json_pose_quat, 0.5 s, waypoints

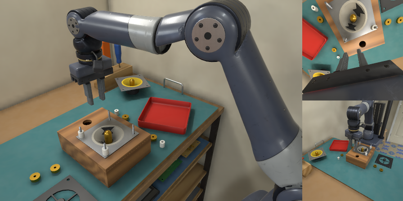R 607 148 156, 0 0 -100, -2 100 0, 30. Camera 67 421 511, 62 -58 -53, -68 -73 0
{"arm": {"position": [0.607, 0.148, 0.156], "rotation": [0.000, -0.009, 1.000, -0.001], "gripper": 0.030}}

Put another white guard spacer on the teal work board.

{"arm": {"position": [0.556, 0.236, 0.151], "rotation": [-0.005, -0.060, 0.998, 0.001]}}
